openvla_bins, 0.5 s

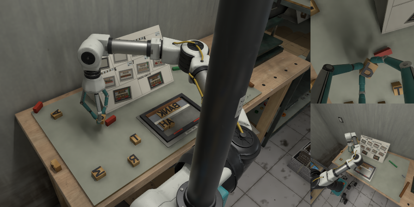R -239 56 1066, -6 78 62, 99 11 -4, 26, tips 0 -3 198, 26 14 199, -23 12 199. Base. Camera 854, 5 -74 -67

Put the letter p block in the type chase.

157 131 127 120 178 174 16 128 127 128 128 128 128 128 128 128 128 128 128
